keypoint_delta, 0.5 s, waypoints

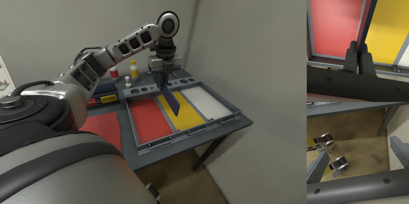R 354 183 53, -25 84 49, 89 0 45, 110. L 40 242 372, 0 100 0, 96 0 29, 5. Base. Head 42 42. Camera 1229, 0 67 74, 100 0 0

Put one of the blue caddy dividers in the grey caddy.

R500500500500501500500500500 L511498498497500500507500500 B500500500
